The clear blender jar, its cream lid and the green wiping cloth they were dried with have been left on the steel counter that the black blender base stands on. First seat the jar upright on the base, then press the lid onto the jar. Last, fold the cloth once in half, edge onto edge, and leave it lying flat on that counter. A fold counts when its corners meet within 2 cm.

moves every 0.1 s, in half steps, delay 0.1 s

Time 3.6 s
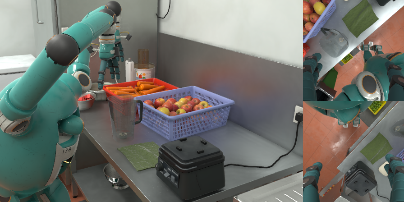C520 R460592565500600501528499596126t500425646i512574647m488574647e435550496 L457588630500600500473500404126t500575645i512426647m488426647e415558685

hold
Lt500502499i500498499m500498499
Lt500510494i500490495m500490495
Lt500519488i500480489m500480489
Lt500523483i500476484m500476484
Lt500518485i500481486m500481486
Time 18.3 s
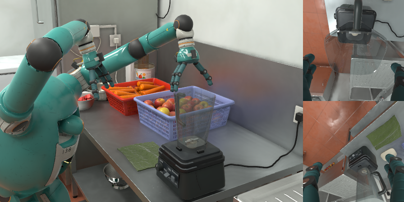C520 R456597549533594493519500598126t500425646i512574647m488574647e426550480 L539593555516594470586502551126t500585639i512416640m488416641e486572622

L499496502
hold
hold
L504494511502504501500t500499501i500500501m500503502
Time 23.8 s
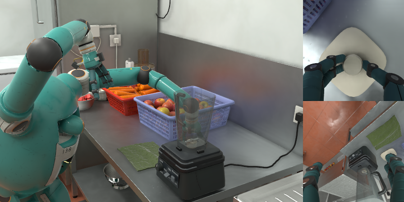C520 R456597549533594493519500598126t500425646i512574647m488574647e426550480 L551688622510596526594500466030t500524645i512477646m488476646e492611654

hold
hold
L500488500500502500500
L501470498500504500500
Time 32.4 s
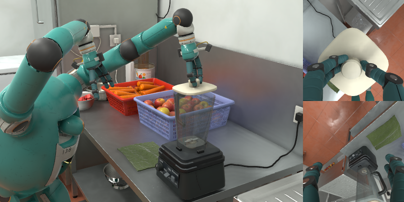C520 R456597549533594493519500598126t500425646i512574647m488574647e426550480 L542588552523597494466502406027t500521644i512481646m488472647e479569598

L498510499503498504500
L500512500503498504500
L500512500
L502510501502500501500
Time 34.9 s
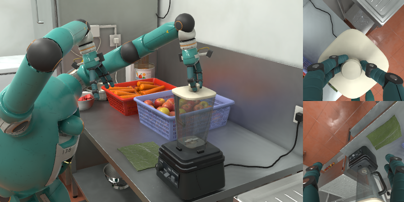C520 R456597549533594493519500598126t500425646i512574647m488574647e426550480 L542592552522597496468503405027t500521644i512481646m488472647e480570597

L504498497
L504504497
L504508497
L504512497498500499500
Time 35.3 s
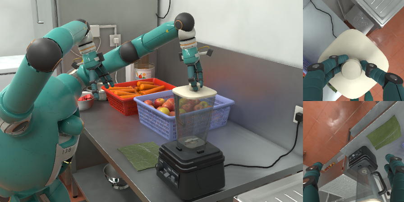C520 R456597549533594493519500598126t500425646i512574647m488574647e426550480 L542592551523597496468503405027t500521644i512481646m488472647e479570596

L503514499
L504520497
L504524497
L505528498
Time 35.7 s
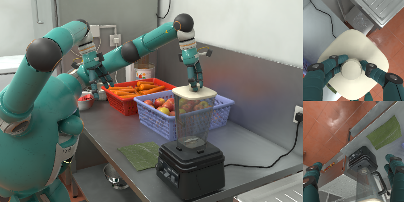C520 R456597549533594493519500598126t500425646i512574647m488574647e426550480 L542592551524597495469503405027t500521644i512481646m488472646e480571599

L506532496
L503502499500500500500
L505500498499500502500
L505502498
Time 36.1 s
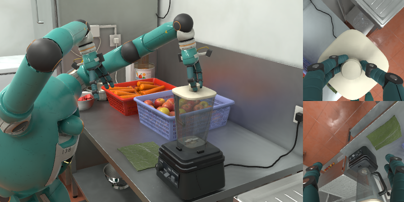C520 R456597549533594493519500598126t500425646i512574647m488574647e426551480 L542592551524597496468504405027t500521644i512481646m488472646e480571599

hold
hold
hold
L504500497499500502500
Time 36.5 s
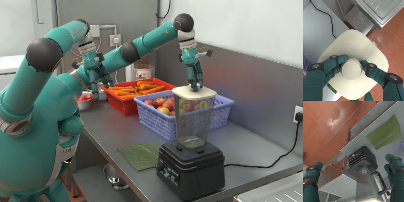C520 R456597549533594493519500598126t500425646i512574647m488574647e426550480 L542592551523597495468503405027t500521644i512482646m488472646e480571598

L504496497
hold
hold
hold
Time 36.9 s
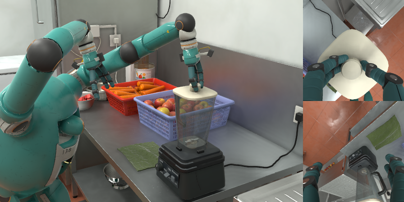C520 R457597549533594493519500598126t500425646i512574647m488574647e426550480 L543592551522597495468502405027t500521644i512482646m488472646e479571595

Rt500504500i500496500m500496500 Lt500480492i500513495m500521495
Rt500512500i500488500m500488500 Lt500493498i500504499m500507499
L500498500t500501500i500499500m500499500
Rt500510499i500490499m500490499 Lt500502500i500498500m500498500
Rt500507499i500490499m500490499 Lt500503500i500497500m500497500
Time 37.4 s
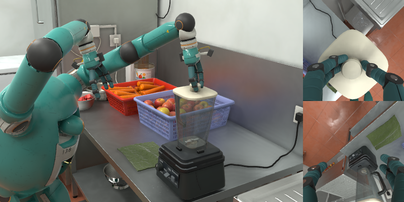C520 R456597549533594493519500598109t500436646i512562647m488562647e426550480 L543592551523597495468502405031t500523645i512480646m488470647e479571595

Rt500506500i500496500m500496500 Lt500503500i500496500m500496500
Rt500506500i500495500m500495500 Lt500512500i500485500m500491500
Rt500501501 Lm500494500
Rt500507502i500488501m500488501 Lm500498499
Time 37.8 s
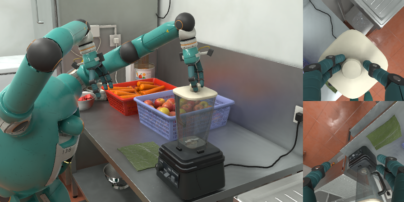C520 R456597549533594493519500598094t500444646i512555647m488555647e426550480 L543592551523597495468502405046t500531645i512471647m488464647e479570596

Rt500502500i500498500m500498500 Li500496500
Rt500503499 Lm500501500
Rt500508499i500495500m500495500
Rt500500499i500502500m500502500
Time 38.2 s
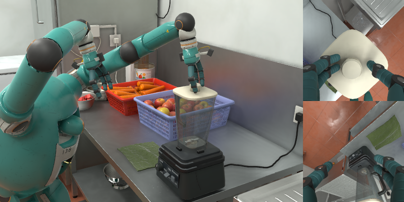C520 R456597549533594493519500598086t500447646i512551647m488551647e426550480 L543592551523597495468502405055t500536645i512465646m488464646e479571596

hold
Rt500496500 L500502500
hold
L503502499
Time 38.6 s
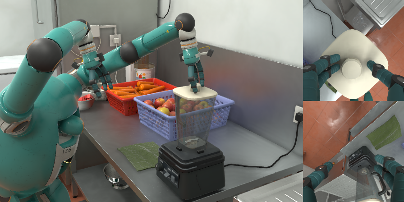C520 R456597549533594493519500598087t500447645i512552647m488552647e426550480 L543592551523597495468502405055t500536645i512465646m488464647e479571596

L503502499
hold
L497494501
L494484504
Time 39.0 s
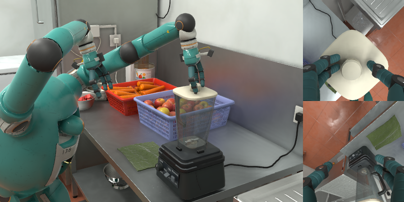C520 R456597549533594493519500598088t500447646i512552647m488552647e426550480 L543592551523597495468502405055t500536645i512465646m488464647e479571595

L484474506
L472470508
L462476515
L456486519
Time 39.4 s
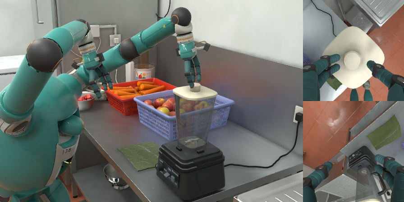C520 R456597549533594494519500598088t500447646i512552647m488552647e426550480 L539587552523597495468503405055t500536645i512465646m488464647e478568598

L464492516
L475496510
hold
hold
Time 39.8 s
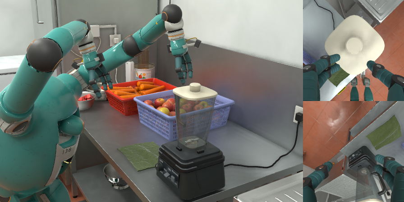C520 R456597549533594494519500598088t500447646i512552647m488552647e426550480 L532585555523597495468503405055t500536645i512465646m488464647e481566610

hold
R497492501e515508501 L497490501501500498500e493486501
R495474502499500497500e536516504 L493468501499500497500e483470498
R495460502e538512509 L490448502497500496500e475458492
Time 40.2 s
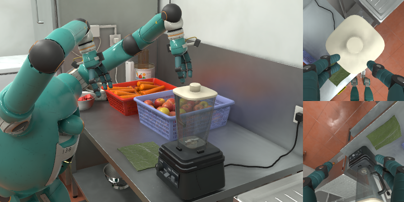C520 R456595549533594493519500598088t500447646i512552647m488552647e427551480 L531583556524597495468503405055t500536645i512465646m488464647e481565611

R496458503499500497500e532508513 L496454500e471460482
R502470501500500500500e522510510 L503474499502500501500e471468473
R510492498501500503500e522522506 L511502496503500504500e480488473
R511510496500500504500e526532501 L512522497
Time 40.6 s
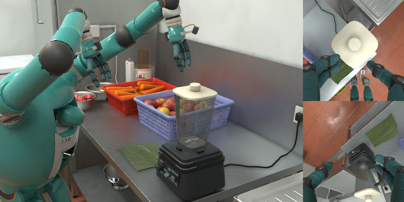C520 R455587550535594493519500598088t500447646i512552647m488552647e434553482 L530574556524597495468503405055t500536645i512465646m488464647e474556607

hold
hold
hold
Rt500503500 L496496500i500501500m500501500
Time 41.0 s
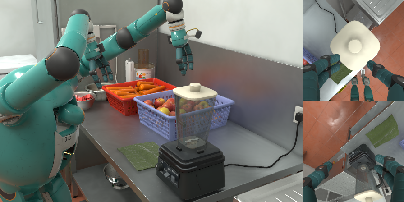C520 R457588550533594493519500598088t500447646i512552647m488552647e437557483 L532576556523597495469503405055t500536645i512465646m488464647e474557605

R503504499t500512500i500491500m500492500 L496502505499496502500t500491501i500509500m500509500
R506510501502502501500t500514500i500489500m500489500e493494497 L493506514498490504500t500489501i500512500m500512500
R506516505501504503500t500510500i500489500m500489500e486484498 L483510530496482503500t500488500i500512500m500512500
R505520509501506503500i500489500m500488500e485482499 L470512543496474505500t500495500i500504500m500505500e512492577
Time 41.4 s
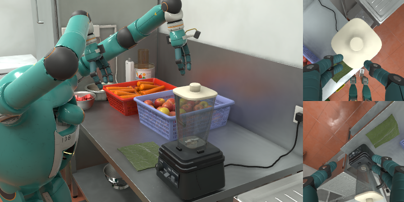C520 R457590550533594494521500598069t500458646i512544647m488544647e437557482 L530577558522597496474502404038t500528646i512473647m488472647e475557608

R510532511503510504500t500502500i500488500m500488500e493490501 L464520552495468506500t500491498i500506499m500507499e503484586
R517540510505512504500t500505500i500488500m500488500e505504503 L464526556496466509500t500497500i500503500m500504500e500490582
R521544512505512504500t500511500i500488500m500488500e514514507 L462524555496466509500t500496500i500505500m500505500
R520552514504514506500t500512500i500487500m500487500e523522513 L463530553497464507500t500494499i500505499m500505499
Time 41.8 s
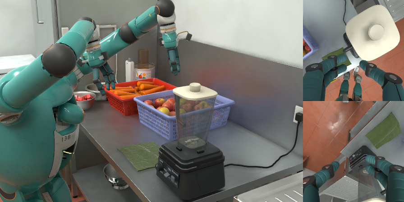C520 R460597552529595493528498596051t500463646i512531647m488531647e435555483 L522582569518598497498498400025t500521645i512479646m488479647e476555626

R517554515504516506500t500512500i500489500m500489500e523524511 L464534552495464506500t500483494i500512496m500513496
R519552516506514505500t500511500i500494500m500494500e522526510 L465538550494464508500t500497499i500502499m500503499
R519552516506514505500t500506500i500496500m500496500e522526510 L467544546496464509500t500505502i500498501m500497501
R519550516505514504500t500501499 L468546543497466507500
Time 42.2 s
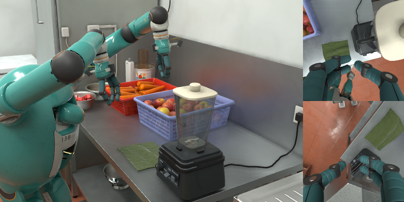C520 R464609555524597493538497592025t500477646i512520647m488520647e440560485 L514590580514599498525495403008t500512643i512486644m488487645e476557642

R517554515504516506500t500504499i500496499m500496499 L471556542497466507500i500497502
R519552516505516504500t500502500i500500499m500500499 L472552540497464505500
R519554516505514504500 L473558538497464505500e488514548
R517554515505514504500i500501500m500501500 L471560537497464507500e486514549
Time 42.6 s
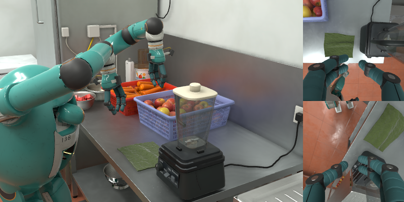C520 R468621559519598494549496587020t500480645i512517646m488517646e445566488 L508602589510600500550495414020t500519645i512482647m488482646e475562655

R517552515505516504500 L471562537497466507500
R519552516505516504500 L472564535497466505500
R520554514504514506500 L472562535497464505500
R519554516503514504500e520544514 L472564535497464505500
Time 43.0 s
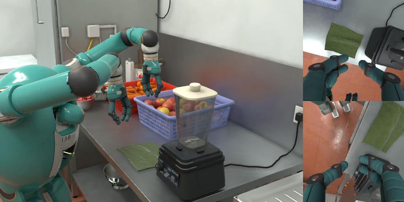C520 R472633562515599495559496580021t500480646i512518646m488518646e449573491 L501616597506600499572495431021t500519645i512482647m488481646e472565665

R517554515503516504500 L473564534497464505500
R517552515505516504500 L473564534497464505500
R517552515505516504500 L474564532499466506500
R517554515505516504500 L472566531500466504500
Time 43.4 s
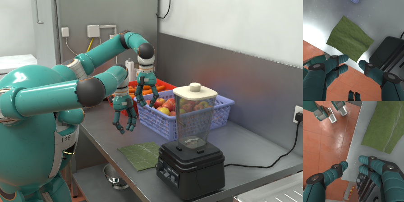C520 R476645565510599496569496573021t500480646i512518646m488518646e453582495 L495630605502600499588498453021t500519645i512482647m488481646e469570674

R517554515503514504500 L470566530498464504500
R516554517503514504500 L471566528498464504500
R516552517503516504500 L470566525500464504500
R517554515505516504500 L469568523503464504500
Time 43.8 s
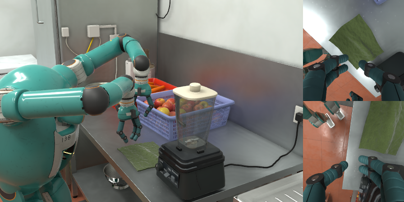C520 R480658569506600497577497564021t500480646i512518646m488518646e456590499 L489645611499600499598501479021t500519645i512482647m488481646e465575680

R517554515505516504500 L469568518503466504500
R517554515504514502500e504530520 L468568516503466504500
R515554516504514502500 L464568514504464502500
R512552517503514504500 L462570510504464502500
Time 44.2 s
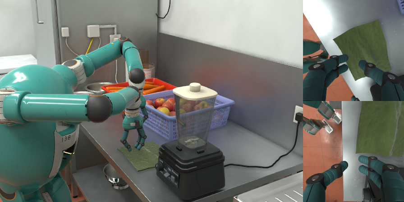C520 R483670572503600499584498554021t500480646i512518646m488518646e457598503 L482661615497600501600503506021t500519645i512482647m488481646e465580683

R511550514501514503500 L458572509505464503500
R511544514502512501500 L456568508506464501500
R508536511502510501500 L454564507504468500500e517524488
R505528507500508500500 L458556504502472501500
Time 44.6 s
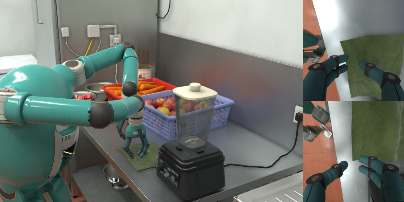C520 R485680575501600500589499546021t500480646i512518646m488518646e458605507 L472676617495600504594503533021t500519646i512482647m488481646e468586682

R502520505500504500500 L468540502502478501500
R501512503 L479526503502486501500
R502504501500502500500 L490512502
hold
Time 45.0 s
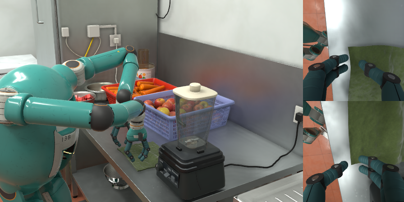C520 R486684576501600500590500543021t500480646i512518646m488518646e458608509 L466684618494600505589503546021t500519646i512482647m488481646e470591681

hold
R500506500 L496504503
R500512500 L494510504501500498500
R501520498 L491518505
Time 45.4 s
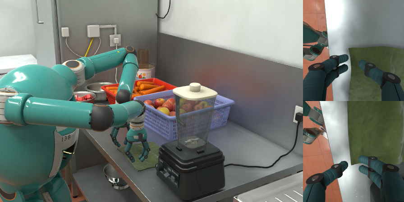C520 R486685576500600500591500543021t500480646i512518646m488518646e457609509 L466685619494600505589503546021t500519645i512482647m488481646e470591681

R501524498 L491520505502500501500
R500522500 L494518504
R500514500 L496516503
R501506498
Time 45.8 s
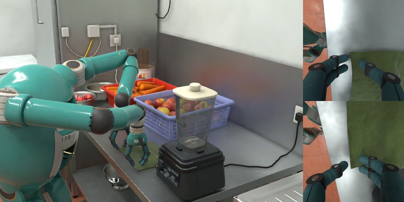C520 R486689576500600500590500543021t500480646i512518646m488518646e457611510 L464689619494600506589502546021t500519646i512482647m488481646e471594680

hold
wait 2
R500502500 L500502500
R502504501
R501504503 L500504500
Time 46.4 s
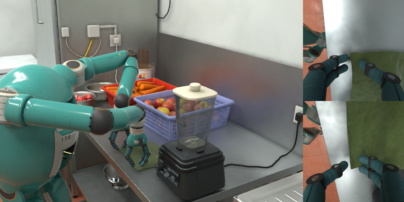C520 R486690576501600500590500543021t500480646i512518646m488518646e457612510 L464690619494600506589502546021t500519646i512482647m488481646e471595680

R499504502 L500504500
R498506499 L500504500
R500506500 L500504500
R500504500
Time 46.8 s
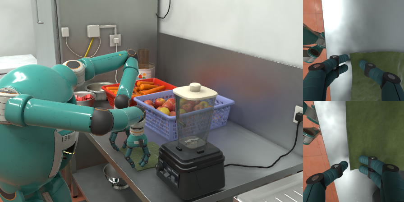C520 R486691576501600500590500543021t500480646i512518646m488518646e457613510 L464691619494600506589502546021t500519645i512482647m488481646e472595680

hold
hold
hold
L500502500
R500502500
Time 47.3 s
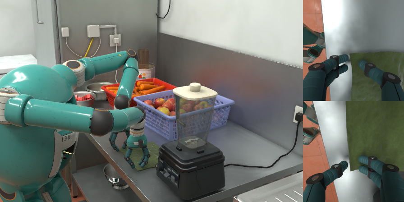C520 R486692576501600500590500543021t500480646i512518646m488518646e457613510 L464691619494600506589502546021t500519646i512482647m488481646e472595680

R500504500 L500504500
R500506500 L500504500
hold
R500502500
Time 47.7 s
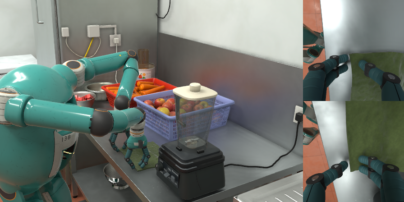C520 R486693576500600500590500543021t500480646i512518646m488518646e457614510 L464692620494600506589502546021t500519645i512482647m488481646e472596680

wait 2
L500502500
R500502500 L500504500
R500506500
R500506500 L500504500
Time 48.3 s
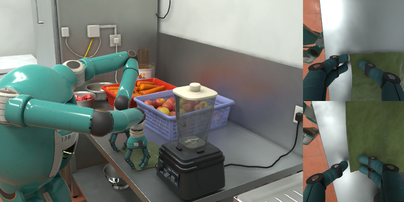C520 R486693576501600500590500543021t500480646i512518646m488518646e457614510 L464692620494600506589502546021t500519645i512482647m488481646e472596680

R500504500
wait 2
Lt500501500
L497502501
R500504500i500501501m500501501 L497504501
L500504500
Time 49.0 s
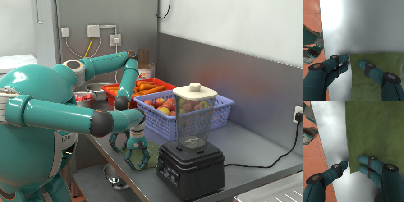C520 R486694576501600500590499543021t500480646i512518646m488518646e457614511 L464693620494600506589502546021t500519645i512482647m488481646e472596680

hold
Lt500501501
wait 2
R502504501t500505500i500495500m500495500 L502502501t500496501i500505500m500504501
R504504502 L504502502t500496500m500504500
R505504503t500505500i500495500m500495500 L505502503t500495500i500506500m500505500
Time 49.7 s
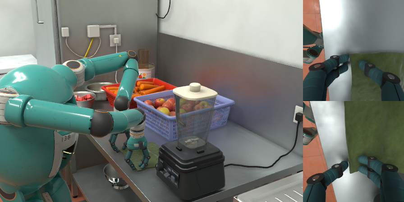C520 R487694576501600500590499543017t500482646i512516647m488516646e457614511 L464693620495600506589502546017t500518646i512484647m488483647e472596680

R505502503t500505500i500495500m500496500 L505504503t500495500i500506500m500506500
R505502503t500505500m500496501 L507502503t500495500i500506500
R505504503t500505500i500496501m500496501 L507502503i500506500m500505500
R505504503t500505500i500496501m500496501 L507504503t500496500i500506499m500506499
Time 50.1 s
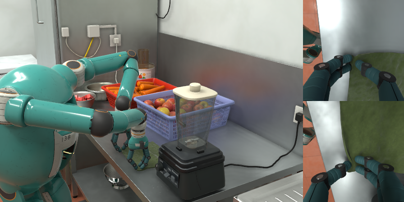C520 R488694577501600500590499543005t500488646i512510646m488510646e457615512 L465693620494600506589502546005t500511645i512490647m488488647e472596680

R505504503t500505500i500496500m500495500 L505504504t500496501i500506500m500506500
R504504502t500506500i500495500m500495500 Lt500497501i500506500m500506500
Rt500507499i500495500m500495500 L502504501t500496501i500506500m500505500
Rt500502499i500495500m500494500 Lt500500499m500507499
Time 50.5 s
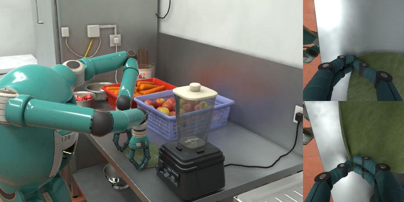C520 R489694577501600500590499543000t500491647i512506647m488506647e457615513 L466693621495600506589502546000t500508646i512495648m488493648e471596681

Rt500504498i500496499m500496499 Lt500494497i500507497m500507497
Rt500516492i500490495m500490495 L502504501t500483491i500515492m500516492
Rt500527486i500483491m500483491 Lt500473484i500522487m500522487
Rt500533479i500477486m500477486 Lt500472482i500521487m500524486
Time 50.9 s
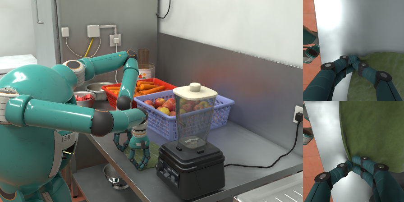C520 R489694577501600500590499543000t500491647i512504647m488504647e457615513 L466693621494600506589502546000t500503644i512501646m488498646e471596681

Rm500478487 L499502502t500478485m500518489
Ri500478487 Lt500481487m500514492
Rt500530481 Li500517490
L500500500
L500494500t500485490i500513492m500510494
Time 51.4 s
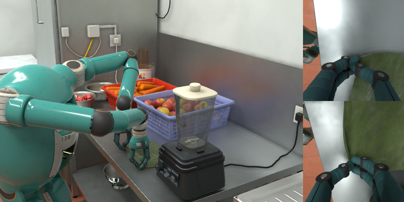C520 R489694577501600500590499543000t500494646i512504646m488502646e457615513 L466693621494600506589502546000t500498642i512503644m488504643e471596681

L500486500499500497500t500500498i500498499m500496500
L506476501498502495500t500516503i500484502m500483503
L513468502498504495500t500521504i500480502m500482503
L514468502498502495500i500482503m500480504
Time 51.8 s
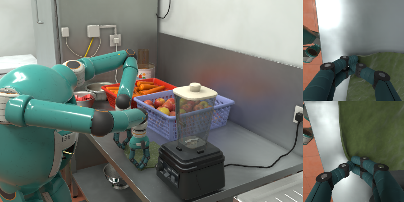C520 R489694577501600500590500543000t500494646i512504646m488502646e457615513 L467690621496600505589501546000t500500641i512500644m488501643e470594682

L513476502498502495500
L511486501499516497500i500494501
L504496500500538500500
L502500501501564503500
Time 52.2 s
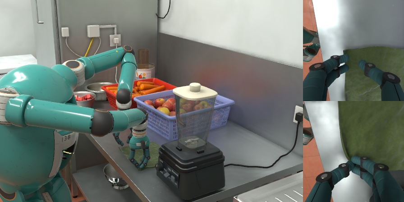C520 R489694577501600500590499543000t500494646i512504646m488502646e457615513 L469684621500600504592499540019t500519646i512483647m488483646e467591684

L500502500500590504500e503494493
L500502500500604504500
L502500501500608504500
L500500500500608504500e503494495
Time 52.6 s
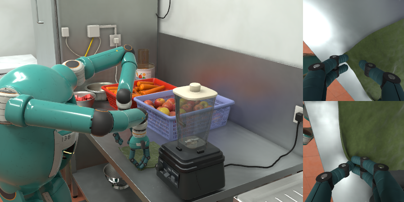C520 R489694577501600500590500543000t500494646i512504646m488502646e457615513 L469684621500600504598501479021t500520646i512482647m488481647e467590683

L500500500500608504500
L500500500500608504500
L500500500500608504500e502492496
L500500500500608504500
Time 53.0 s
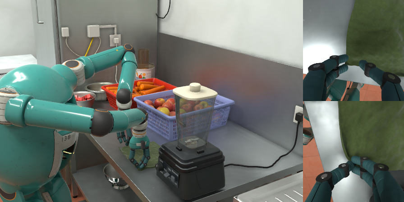C520 R489694577501600500590500543000t500494646i512504646m488502646e457615513 L469684621500600505551504414021t500520646i512482647m488481647e468589683

L502500501500606504500
L500502500500606504500e503492499
L500500500500608504500
L500500500500608504500
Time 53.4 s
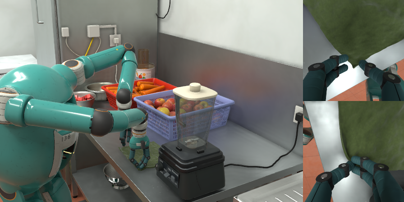C520 R489694577501600500590500543000t500494646i512503646m488502646e457615513 L469685621500600504472504404021t500520646i512482647m488481647e468587682

L502500501499608506500e501492494
L500500500500600504500
L500500500498584504500
L499502502500566504500
